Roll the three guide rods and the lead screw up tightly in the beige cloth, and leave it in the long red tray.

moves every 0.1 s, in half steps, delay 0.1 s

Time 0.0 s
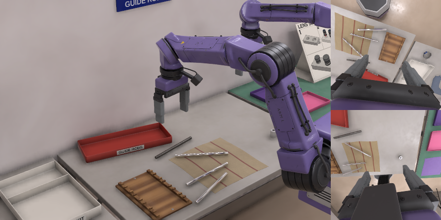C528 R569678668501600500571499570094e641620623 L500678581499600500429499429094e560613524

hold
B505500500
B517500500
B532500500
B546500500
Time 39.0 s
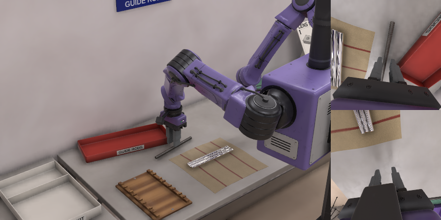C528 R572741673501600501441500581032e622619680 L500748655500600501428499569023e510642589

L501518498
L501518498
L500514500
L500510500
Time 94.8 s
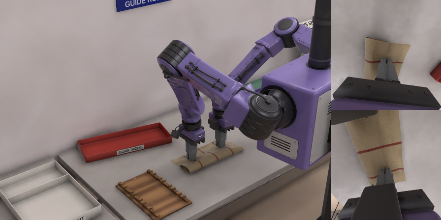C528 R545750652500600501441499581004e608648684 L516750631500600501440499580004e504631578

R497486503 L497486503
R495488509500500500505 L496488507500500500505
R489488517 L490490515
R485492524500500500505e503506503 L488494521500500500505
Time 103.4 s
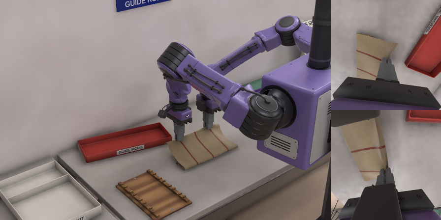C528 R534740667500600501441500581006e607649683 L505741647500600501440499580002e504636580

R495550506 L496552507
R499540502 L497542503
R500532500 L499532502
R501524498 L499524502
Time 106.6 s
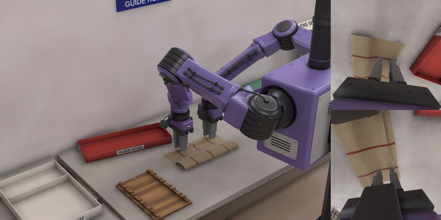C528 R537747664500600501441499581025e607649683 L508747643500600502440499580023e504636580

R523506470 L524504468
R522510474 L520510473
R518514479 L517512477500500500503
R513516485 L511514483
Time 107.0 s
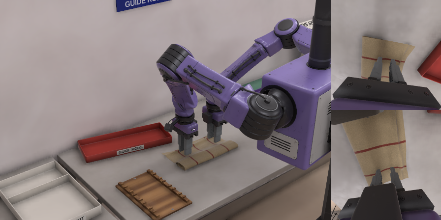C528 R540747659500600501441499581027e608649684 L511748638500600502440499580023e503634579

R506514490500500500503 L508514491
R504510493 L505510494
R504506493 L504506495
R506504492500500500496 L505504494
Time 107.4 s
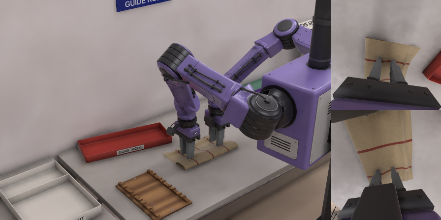C528 R542750657500600501441499581030e607649684 L513750636500600502440498580026e503634579

R506502492 L506502492
R508502491 L508504491
R499500502 L499502502
hold
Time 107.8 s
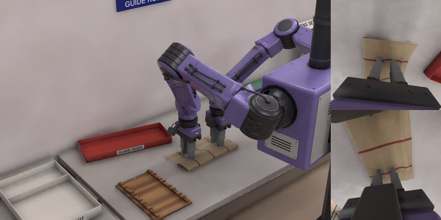C528 R543750655500600501441499581026e608649684 L513750635500600502440499580026e504633579

R492498506
hold
hold
hold
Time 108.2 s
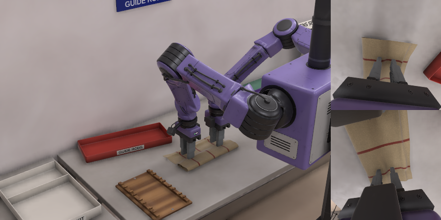C528 R542750656500600501441499581026e607649683 L513749636500600502440499580026e504633579

hold
hold
R500496500 L500496500
R500490500 L500490500
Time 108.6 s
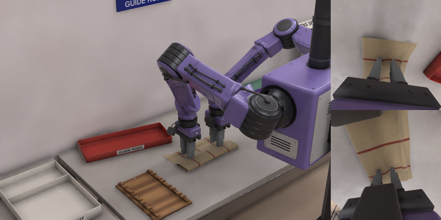C528 R542750656500600501441499581026e607649683 L513749636500600502440499580026e504633579

R500488500 L501488496
R501490498 L504490493
R503496497 L505496491
R502502494 L508502491
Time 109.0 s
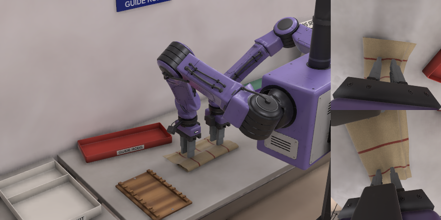C528 R542748656500600501441499581026e608648683 L513748635500600502440499580026e504632578

R505508494 L508508491
R506512492 L508512491
R509512489 L509512489
R510510485 L510510488
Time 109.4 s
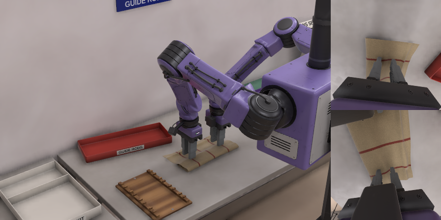C528 R543749655500600501441499581026e607648683 L514749634500600502440499580026e504631579

R513506482 L513506485
R514502480 L513502482
R514504480e502502501 L514502480
R514504480 L514504478
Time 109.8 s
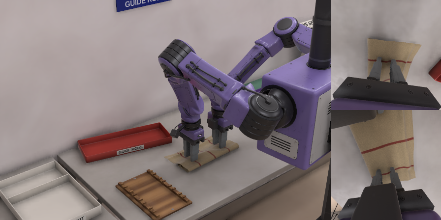C528 R545750652499600501441499581025e607647683 L517749631500600502440498580026e505630579

R517508480 L513504482
R515504479 L513502485
R515502479 L514502483
R515502479 L514502480
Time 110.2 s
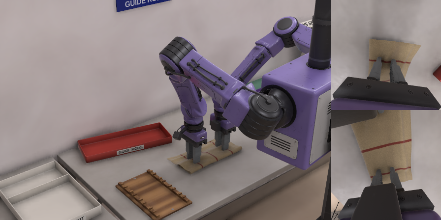C528 R547750649500600501441499581026e607647683 L518750629500600502440499580026e505628579

R515502479 L514502480
R515502479 L514502478
R518502479 L514502480
R517504480e502502501 L514502480
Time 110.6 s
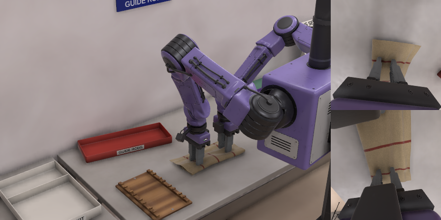C528 R550750645499600501441499581025e607645683 L521750625500600502440498580026e507626579

R518504479 L514502480
R517504480 L515504479e501494498
R517506480 L514504480
R514506483 L513506482
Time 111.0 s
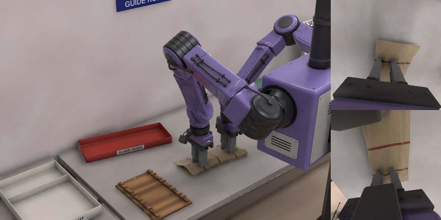C528 R552750642500600501441499581026e607645683 L523749622500600502440498580026e508624579

R511504483 L511504483
R515504482 L513504482
R517504480 L514504480
R517504480 L513504482
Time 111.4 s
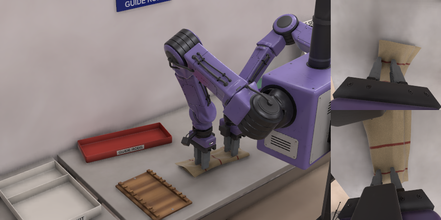C528 R555750639499600502441498581026e606644682 L526750619500600502440498580026e510622579

R511506483 L511504483
R496500505498500499500 L494500508500500500500
hold
hold
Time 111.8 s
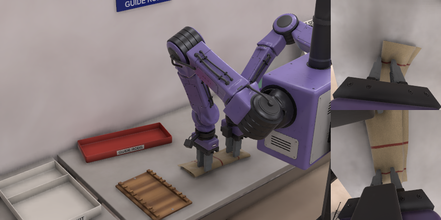C528 R556750638499600501441499581026e606644682 L527750617500600502440498580026e511622580

hold
hold
hold
R500496500 L500496500
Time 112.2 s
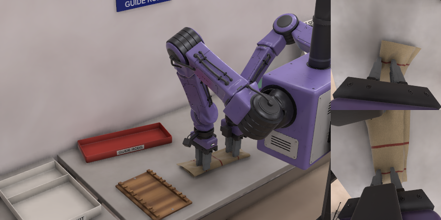C528 R555750638499600501441498581026e606644682 L526750618499600502440498580026e510622580

R500492500 L499490502
R499486502 L496482505
R496482505500500500503 L494478508500500500503
R493480512500500500503 L488478514
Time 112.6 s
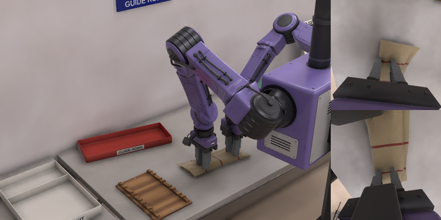C528 R555748638499600502441498581027e607643682 L526748618499600502440498580026e510621578

R490482518500500500490 L486482520498500499489
R485486524 L480488527
R482492527500500500485 L477494530498500499496
R481496529 L477500533
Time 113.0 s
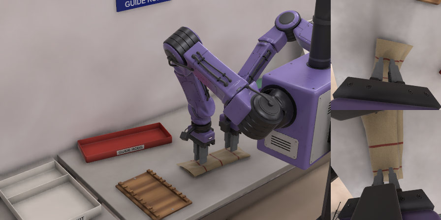C528 R553745641499600502441498581014e608641683 L523745622500600502440499580014e507622576

R481502529501500498496e502514504 L477502533500500500496
R481506526e503514505 L477506530
R481508526 L478508529
R482508524 L481508526
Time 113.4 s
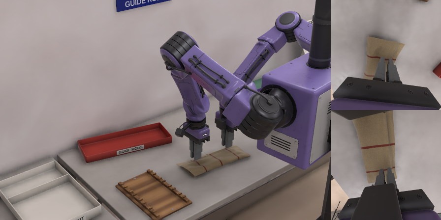C528 R550746646500600502441498581010e608643683 L519745627500600501440499580010e506625577

R485508521500498500497 L485508524500498500497
R488506514 L487506518
R491504511 L491506514
R495502506500500500500 L492502509
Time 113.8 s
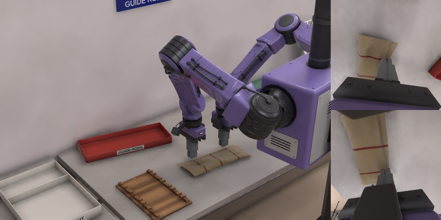C528 R547747649500600502440498580003e608645683 L516747631500600501440499580004e505628578

hold
L499500502
hold
R500500500
hold
R499502502 L500502500
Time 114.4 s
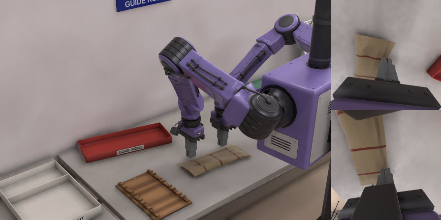C528 R547747650500600502441498580003e608645683 L516747632500600501440499580004e505629578

R499506502 L499506502
R497510500 L499512502
R497514500 L497516503
R499518502 L499518502
